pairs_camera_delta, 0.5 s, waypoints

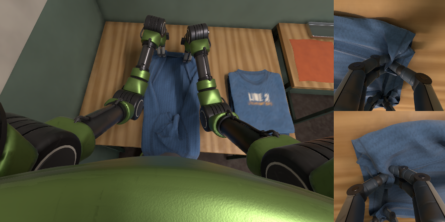R 105 -296 851, -9 37 92, -2 93 -37, 0, tips 0 -7 142, 12 7 144, -12 7 144. L -22 -326 859, 8 40 91, 13 -91 38, 0, tips 0 7 142, 12 -7 144, -12 -6 145. Base. Camera 727, 0 -35 -94

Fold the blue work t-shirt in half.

R: position x=+1 y=-14 z=-11 rotation rx=-0.3 ry=+0.1 rz=-0.2 thumb thumb_x=+0 thumb_y=+18 thumb_z=-11 index index_x=+0 index_y=-15 index_z=-7 middle middle_x=+0 middle_y=-14 middle_z=-7 | L: position x=+1 y=-11 z=-13 rotation rx=-0.3 ry=-0.1 rz=-0.4 thumb thumb_x=+0 thumb_y=-18 thumb_z=-11 index index_x=+0 index_y=+13 index_z=-7 middle middle_x=+0 middle_y=+15 middle_z=-7 | base forward=+0 left=+0 turn_left=+0.0
